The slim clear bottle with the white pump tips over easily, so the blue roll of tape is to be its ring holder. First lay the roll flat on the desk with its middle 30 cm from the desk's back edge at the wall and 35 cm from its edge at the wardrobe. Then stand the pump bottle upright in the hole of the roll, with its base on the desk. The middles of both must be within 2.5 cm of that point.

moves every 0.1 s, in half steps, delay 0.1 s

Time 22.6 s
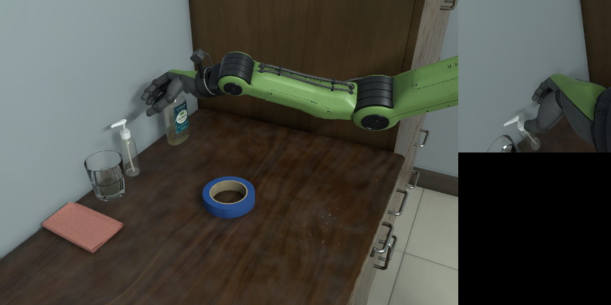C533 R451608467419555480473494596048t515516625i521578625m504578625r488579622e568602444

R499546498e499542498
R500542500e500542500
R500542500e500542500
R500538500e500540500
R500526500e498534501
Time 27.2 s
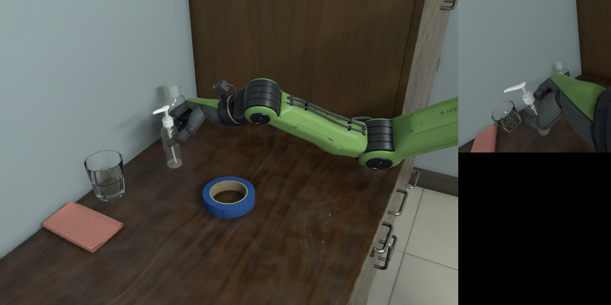C533 R468615445424561478469494595029t516525624i521569625m504570625r488565621e577625445

R584502452
R579504455
R571504461
R557508466499496498500
R545514473
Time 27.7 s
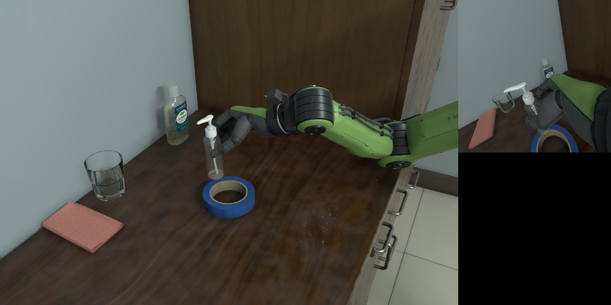C533 R488616435424561478468494595029t516525624i521569625m504570625r488565621e586629451

R529520482502496499500
R515522489502494499500
R504518495
hold
hold
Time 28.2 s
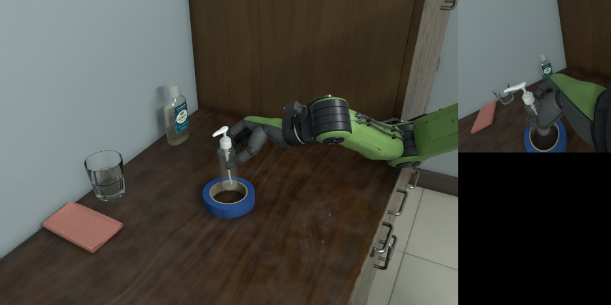C533 R493620432425562476465494593029t516525624i521569625m504570625r488565621e593631454

hold
hold
R498514497498496501500
R494526495498494504500
R495530496498492504500
R499530498500494503500
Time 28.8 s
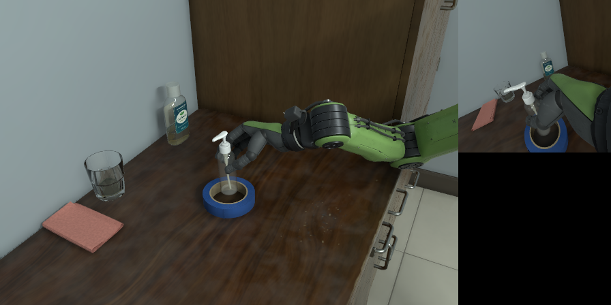C533 R493623431425560473462495593029t516525624i521569625m504570625r488565621e594632454

R500524500498496501500
R500520500500496500500
R500514500
R500510500500498500500
hold
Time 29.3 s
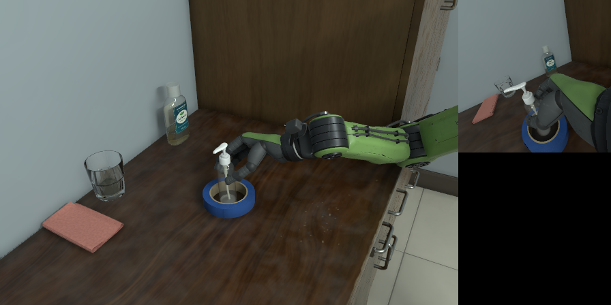C533 R492629431426560470458495591029t516525624i521569625m504570625r488565621e598632456

hold
hold
Rt499510498i499494499m500496499r500499500
Rt500503500i500498500m500499500r500499500
Rt500499500i500501500m500501500r500501500
Rt500498500i500502500m500502500r500502500
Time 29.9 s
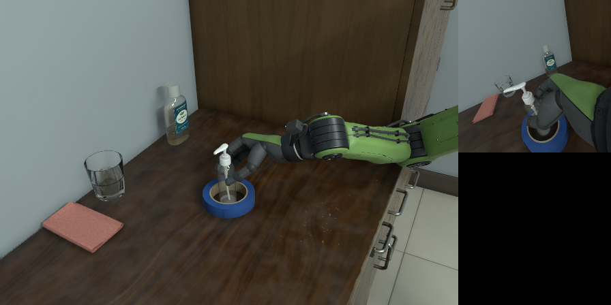C533 R493630431426559469458494591031t516524625i521569625m504570625r488565621e599632456

R500498500499502498500t500497500i500504500m500504500r500504500
R503488500497504500500t500496500i500504500m500505500r500505500
R508476501497508500500t499488500i500512500m500512500r500516500
R514468502497510500500t499481500i500519500m500519500r500518501
R518460502496512501500t499475500i500525500m500524500r500523501
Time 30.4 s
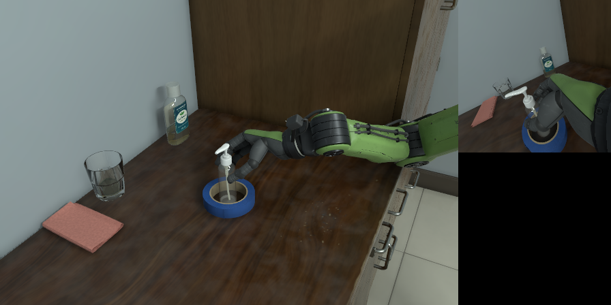C533 R494626431425559472462496593048t516516625i521578625m504580625r487576622e597632456

R523454501493516500500t500476499i500523499m500522500r500523500
R530446498490518500500
R538440495490520500500r500511499
R543438494493518500500
R543440494493514500500r500503500
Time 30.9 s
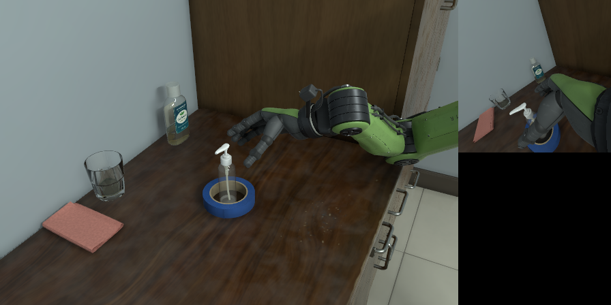C533 R503610431420557480479504598096t515489623i522605624m504605625r487604622e590629454

R535452497496510501500
R525466497499506498500
R512482499
R504494499
R500500500500500500500
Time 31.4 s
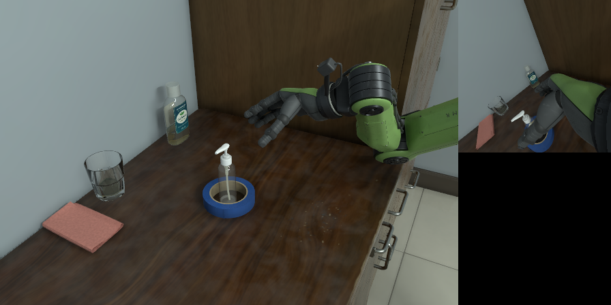C533 R509603431419557484484506599096t515489623i522605624m504605625r487606622e585627453

R500500500
hold
hold
hold
hold
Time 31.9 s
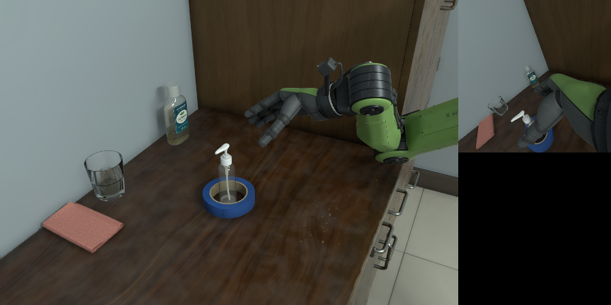C533 R509603431419557484484506599096t515489623i522605624m504605625r487606622e585627453

hold
hold
hold
hold
hold
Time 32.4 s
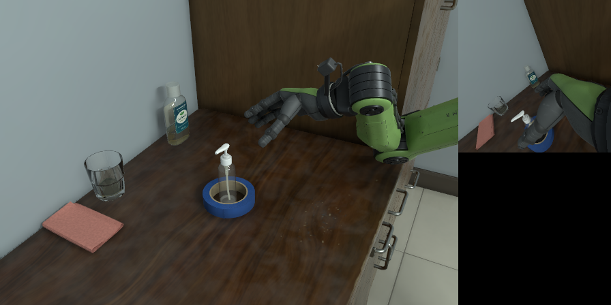C533 R509603431419557484484506599096t515489623i522605624m504605625r487606622e585627453

done
